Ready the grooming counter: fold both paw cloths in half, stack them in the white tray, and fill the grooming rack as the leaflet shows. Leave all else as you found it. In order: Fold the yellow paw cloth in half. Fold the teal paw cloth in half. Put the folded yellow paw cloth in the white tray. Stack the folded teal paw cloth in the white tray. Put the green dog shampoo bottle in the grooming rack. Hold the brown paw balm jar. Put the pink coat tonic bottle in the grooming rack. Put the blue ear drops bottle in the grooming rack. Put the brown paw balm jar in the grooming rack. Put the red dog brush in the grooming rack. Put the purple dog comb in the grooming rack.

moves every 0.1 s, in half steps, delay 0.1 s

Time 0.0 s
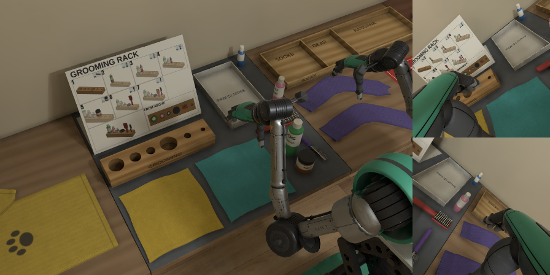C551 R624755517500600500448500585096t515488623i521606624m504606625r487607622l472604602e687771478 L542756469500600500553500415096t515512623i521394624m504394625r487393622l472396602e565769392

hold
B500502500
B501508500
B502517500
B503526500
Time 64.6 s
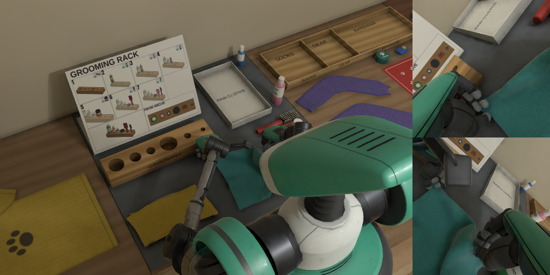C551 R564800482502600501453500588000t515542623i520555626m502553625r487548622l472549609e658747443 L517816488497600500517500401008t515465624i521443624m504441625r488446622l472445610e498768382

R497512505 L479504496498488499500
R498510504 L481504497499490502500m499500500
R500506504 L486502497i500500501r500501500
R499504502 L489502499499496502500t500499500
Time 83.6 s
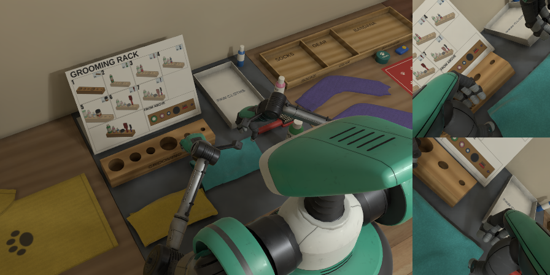C551 R548800502507600493441509580039t515520624i521574625m504574625r487575622l472577609e638754452 L506800477498599511528511405041t515481624i521425625m504425625r487425622l473423609e487771369

R500498500
hold
hold
R498498495 L495496493500506500500
R494498490502502501500 L488494485500512500500i500501500
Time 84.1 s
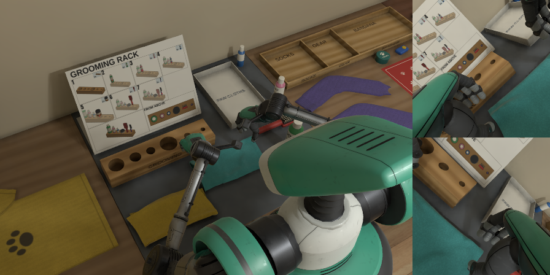C551 R547800502506600494441509580042t514518624i521575625m504575625r487576622l472578609e638754452 L506800477498599511528511405041t515481624i521425625m504425625r487425622l473423609e487771369

R490496484 L477494475497520501500
R487494477t501501500 L472492467496526500500t500499500m500501500r500501500l500501500
R484494471501502503500 L464490461496532500500i500501500
R482494466503502504500i500499500r500499500l500499500 L461490455496536500500t500498500i500502500m500502500r500502500l500502500
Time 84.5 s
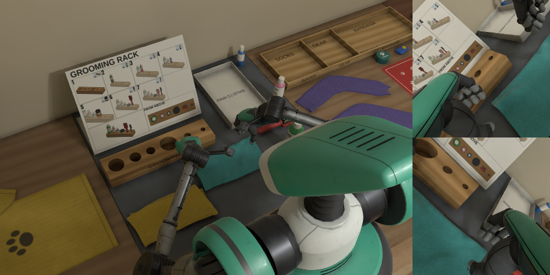C551 R545799498505600494442508581042t515518624i521575625m504575625r487576622l472578609e638754452 L501798472499600510513510401041t515481624i521426625m504425625r487425622l472423609e481770364

R480494465504502502500 L460490452495538502500t500495499i500502500m500501500
R480494465504502502500t500501500 L460490452495540502500t500498500m500502500r500502500
R482496466m500499500 L461490453494540499500t500496500i500502500l500501500
R482498466501504503500i500499500 L461492453494540499500t500500501i500501500l500501500
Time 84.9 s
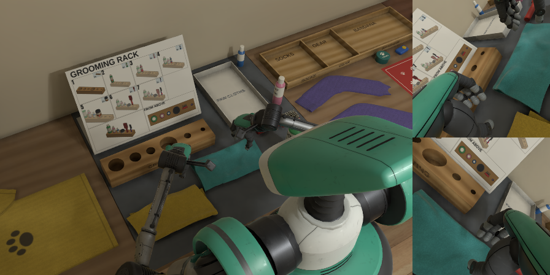C551 R542798491503600497443505582041t515519624i521574625m504575625r487575622l472577609e637756451 L493797462500600506486506401035t515478624i521428625m504427625r487427622l472425609e470765355

R481498463501504503500 L463492454496538500500t500496500i500502500m500501500r500501500l500501500
R479498462504504502500t500501500r500499500 L463494454496540500500t500501500i500499500m501500500r500502500l500502500
R479496462504504502500 L465494455496540500500t500501500i500501500m500501500
R479496462504504502500l500499500 L467496456495540502500t500501500i500501500m500502500
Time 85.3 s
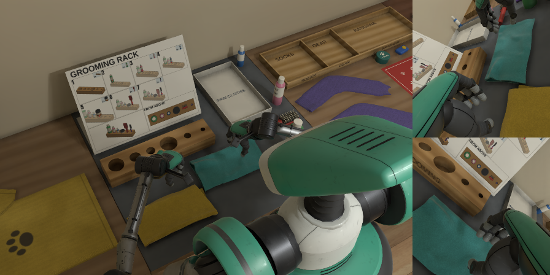C551 R538797484502600498445502584039t515520624i521574625m504574625r487575622l472577609e635759449 L486795452501600503459503409033t515476624i521429625m504428625r487429622l472426609e463759348

R479496462502504501500m500499500 L470498457495540502500t500495499i500502500m500501500r500501500l500501500
R479498462502504501500 L473498457496540500500t500499500m500502500r500501500l500501500
R478500459502504501500 L473500457497538501500t500497500i500501500m500501500l500501500
R478500459504504502500 L476500460497538501500t500501500
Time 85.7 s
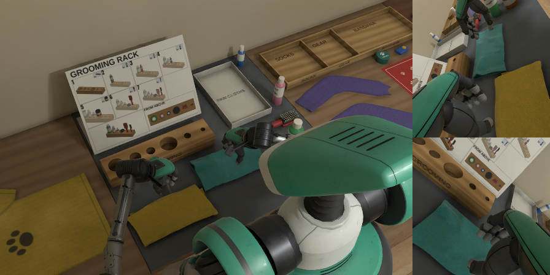C551 R533797475500600500448500585038t515520624i521573625m504573625r487574622l472576609e630763447 L480795442500600500433500426029t515475624i521431625m504430625r487430622l472428609e458754343

R478500459504506502500 L477502461497540501500t500501500
R479502458502506501500e476514494 L481502463497540501500t500501500i500499500r500501500l500501500
R478502459502506501500 L483504464498540499500i500501500m500501500
R479502462502506501500 L485504465498540499500i500499500m500499500
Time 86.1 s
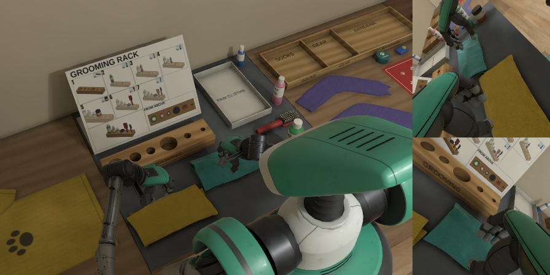C551 R529797466499600502451498587038t515520624i521573625m504573625r487574622l472576609e625766446 L476795434500600499415499448030t515475624i521430625m504431625r487431622l472428609e457752342

R480504460502508501500 L484504467499540502500t500496499i500502500m500501500
R482506461502508501500t500501500i500499500r500499500 L485506468499540502500t500499500i500501500
R481506463502506501500 L487506468499538502500t500497500i500502500
R481504463502506501500 L489506469500538500500t500501500l500501500
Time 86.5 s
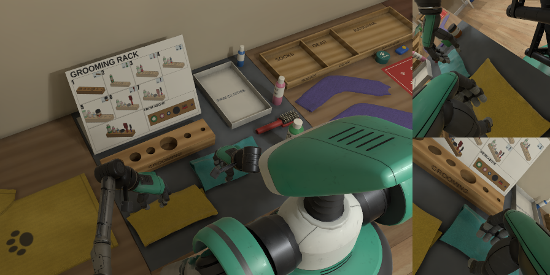C551 R525798460499600503456496590038t515521624i521573625m504573625r487574622l472576609e621769443 L473796428499600499405499470027t515473624i521432625m504431625r487431622l472429610e456751342

R481504463502506501500 L488506471499540502500t500501500
R483506464502508501500m500499500l500499500 L490508472497540501500t500501500r500501500
R482508466502508501500 L493508474499540502500
R482508466502506501500 L493508474500538500500
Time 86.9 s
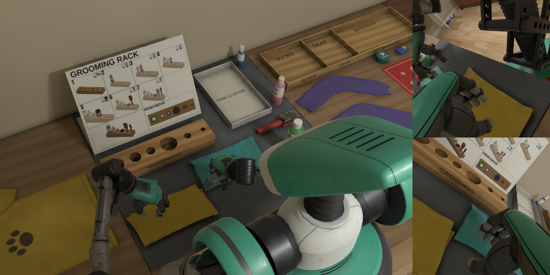C551 R521800451498600505461495592037t515521624i521573625m504573625r487573622l472575609e615773439 L471798421498600500400498501027t515474624i521433625m504432625r487432622l472429610e456750344

R484508467502506501500 L493508474500540500500
R485508465502506501500 L493510474499540502500t500501500
R486508466502506501500 L497512476499540502500t500496500i500502500m500501500
R487510468502506501500e479504489 L498514478499538502500t500500501i500500501
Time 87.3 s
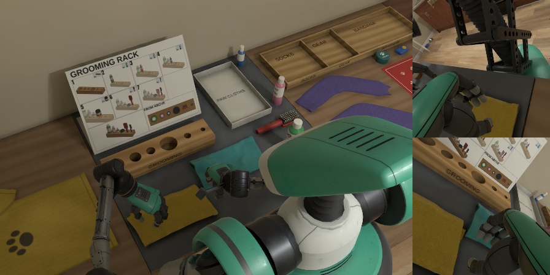C551 R518801444497600506465493593036t515521624i521573625m504572625r487573622l472575609e610775435 L470800416498600501404497529027t515474624i521433625m504432625r487432622l472429610e456750345

R488516471502506501500 L499518479499538502500t500496500i500502500
R487520473502504501500 L499524479501540503500t500502500i500499500e494488508
R489528474501504498500 L499530479501540503500t500501500e490484506
R490530477502504501500 L499532481499538502500
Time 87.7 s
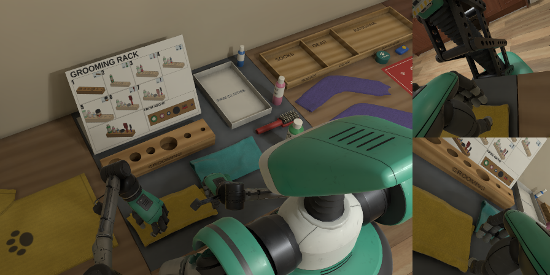C551 R516805439497600507468492594036t515521624i521573625m504572625r487573622l472575609e607776433 L470804413497600502414496552024t515472624i521434625m504433625r487432622l472429610e456749346

R492530480502504501500 L501532485500534500500
R493528483 L504530488500530500500
R495520488500502500500 L502524492502522501500
R497514492 L500516496502516501500
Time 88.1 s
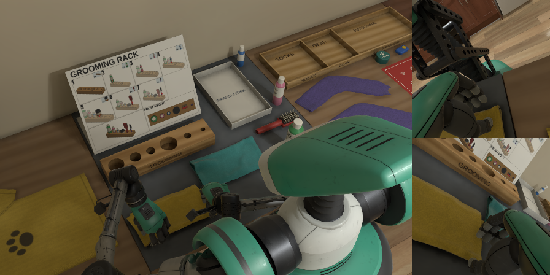C551 R514811435497600508470491595036t515521624i521573625m504572625r487573622l472575609e605778429 L470811410497600503430496571026t515474625i521433625m504433625r487432622l472429610e456749348

R498506495 L501506498
R499502497
hold
hold
R502504501 L503504499
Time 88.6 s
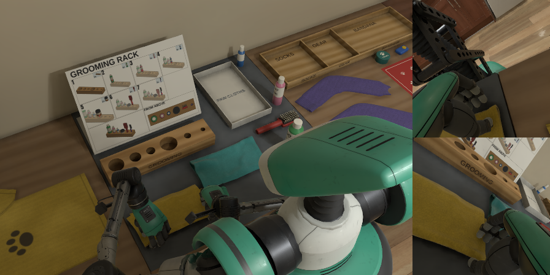C551 R514812435498600508471491595036t515521624i521573625m504572625r487573622l472575609e605778429 L470812409497600504432495573026t515474625i521433625m504433625r487432622l472429610e456749348

R503512504 L508512502
R502520505 L512520504
R503522506 L512522504
R503518504 L508518502
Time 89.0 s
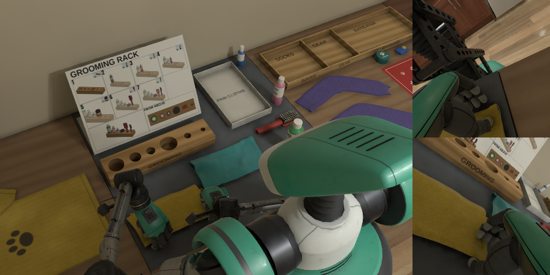C551 R514815435498600508470491595036t515521624i521573625m504572625r487573622l472575609e605778429 L471815410497600504432495573026t515474625i521433625m504433625r487432622l472429610e456750349

R502510501 L504510502
R502508501
Rm500501500 L502506501
R501506503
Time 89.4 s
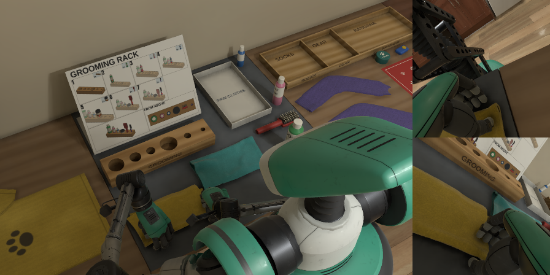C551 R514816436497600508470491595036t515521624i521572625m504572625r487573622l472575609e606778428 L472816410496600504432494573027t516474625i521433625m504433625r487432622l472429610e457751349

Rt499499500 L500504500
R502504501m500501501 L500504500498500499500t498499499
Lt497499499
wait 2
Rt499502500i500497500m500498500r500497500l501497500 Lt498499500i500503500m500502500r500503500l500503500
Rt500503500i500498500m500499500r500494500l501494500 Lt499499500i500502500m500501500r500506500l500506500
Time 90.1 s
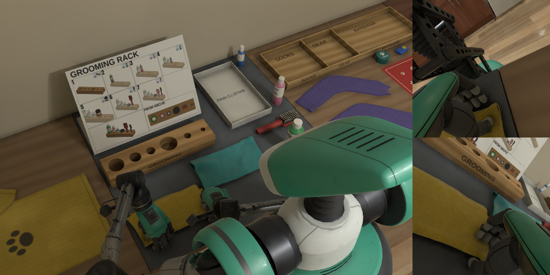C551 R514816436497600508470491595036t515521624i521572625m504572625r487573622l472575609e606778428 L472816410496600504432495573026t516474624i521433625m504433625r487432622l472430610e457751349

Rt500509498i500495499m500498499r500494500 Lt500493499i500504499m500501500l500506500
Rt501516497i500492498m500496499l500496500 Lt499497500i500501500m500501500r500500499l500501500
Rt501517496i500491498m500495499r500498500l500498500 Lt500496500i500503500r500503500l501503500
R500504500r500498500l500498500 Lt500490498i500506499m500503499
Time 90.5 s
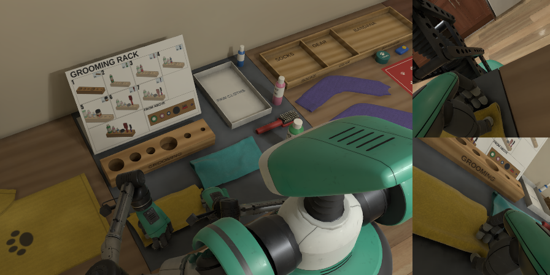C551 R514816436497600509471491595022t516532622i521568625m504570624r487567622l473569609e606778428 L472816410496600504432495573023t516473624i521436625m504434625r487437621l472435610e457751349

R501504498t500505499i500494499m500496500r500497500l500497500 Lt500484496i500509498m500505499r500504500l500504500
Rt500498501i500497500r500497500l500497500 Lr500503500l500503500
R502506496t499494502i500499500r500497500l500497500 Lt500490497i500503499r500503500l500503500
Rt499493502l500497500 Lt500497499r500503500l500503500
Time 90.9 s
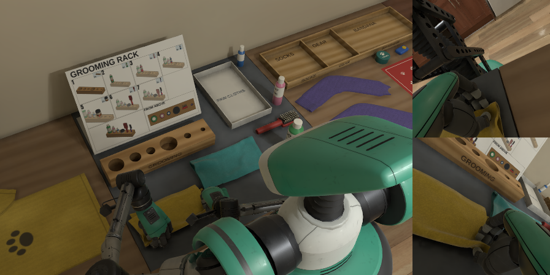C551 R514816436497600509471491595013t516538621i521564624m504568625r487564622l473566609e606778428 L472816411496600504432495573007t516464622i521444624m504439624r487441621l472439610e457751349

Rt499494502i500500501r500498500 Lt500501501i500499501r500503500
Rt500495502 L501504498t500502501i500498501m500500501
Ri500501501m500498500 Lt500503501
Rm500497500r500499500l500499500 Lr500501500l500502500
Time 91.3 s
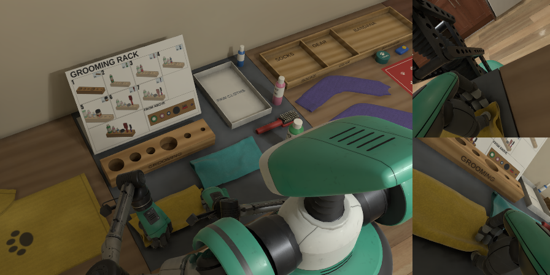C551 R514816436497600509471490595021t515531624i521565625m504568625r487562622l472563609e606778428 L472816410496600503432495573009t516464623i521442624m504439625r487444622l472441610e457751349

R501506498i500499500 Lt500503501
Rt500499500i500501500r500501500l500501500 L500504500i500499500r500499500l500499500
Ri500498500m500501500r500503500l500503500 Lt499503502i500499501m500501500r500495500l500495500
Rt500505499m500499500r500501500l500501500 Lt500501501i500499500r500499500l500499500
R501504498t501512497i500495499m500497499 Lt500495499i500503499m500502499r500502500l500502500
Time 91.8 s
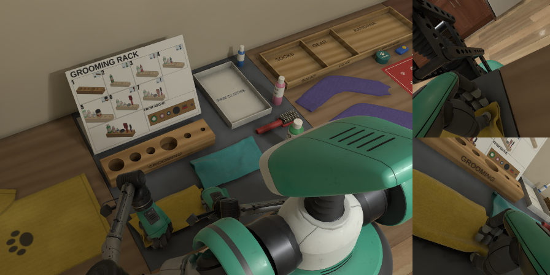C551 R514816436497600509471490595022t515530624i521565625m504568625r487563622l472565609e606778428 L472816410496600503432495573010t516465623i521441625m504440625r487442622l472440610e457751349

Rt501517495i500492498m500495499 Lt501488496i500508497m500504498r500504500l500504500
R501506498r500499500l500499500 Lt501487496
Ri499492498m500495499r500498500l500499500 Lm500503499
Rl500498500
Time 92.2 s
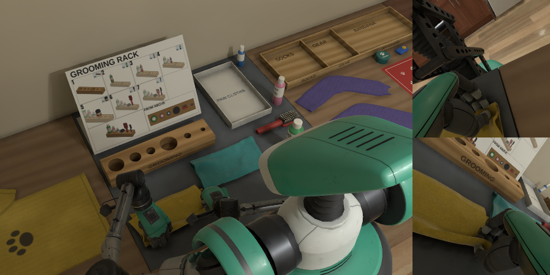C551 R514816436497600509471491595005t516544620i521562625m504566624r487562622l472563609e606778428 L472816411496600504432495573003t516462623i521445624m504443623r487445622l472443610e457751349

Li499505499m500502500r500501500
Rt501504499i500493498r500499500 Lt501489496l500501500
Ri500492498 Lm500502500r500502500
R502506496t501505499m500497500r500499500 Lt501488496i500506498m500502500l500502500
Rr500499500l500499500 L501504498
Ri500491497m500496499 Lm500502499r500501500
Rt501506498r500498500l500498500 Lt501487496i499506498r500501500
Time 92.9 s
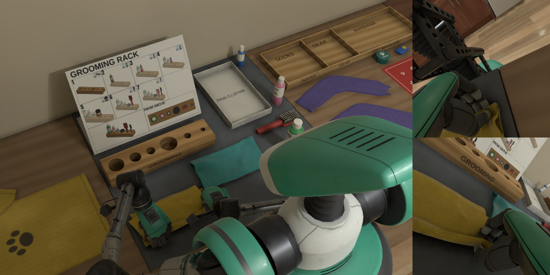C551 R514816436497600509471490595003t516545621i521562625m504564624r487559622l472560609e606778428 L472816410496600503432495573002t516462623i521445624m504445624r487447622l472445610e457751349

Lm500502499
Lr500501500
Li500507498m500503500l501501500
L501504498t501487495r500501500
R500504496 L501500498i500508498
R500500496 L501496498t501486495r500502500l500501500
R499492497 L500492500m501503498
R500486500 L499484502t501485495i500508497l500501500
